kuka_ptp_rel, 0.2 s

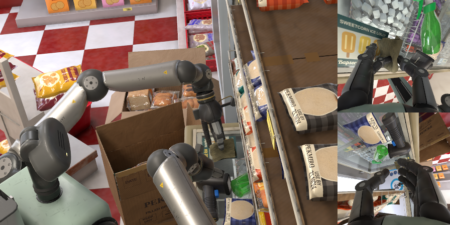R joints -11 115 66 141 -73 26 60, 416 -221 1007, 57 23 -79, -38 92 0, 19, tips 0 -19 145, 23 17 147, 0 18 147, -23 17 147. L joints 121 -2 -125 53 -48 66 -135, 627 -80 890, -16 -43 -89, -49 -75 45, 6, tips 0 14 147, 23 -46 157, 0 -9 145, -23 -56 153. Torso joints 478. Camera -379 -1018 2109, 52 60 -61, 69 -71 -11

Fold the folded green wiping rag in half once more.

R: GRIP(19.0)
L: PTP_REL {A1 -2.08, A2 1.54, A3 1.56, A4 -1.09, A5 1.25, A6 1.83, A7 0.10}
L: GRIP(0.0)
L: SET_ring({ring_x 0.0, ring_y 5.2, ring_z 1.2})
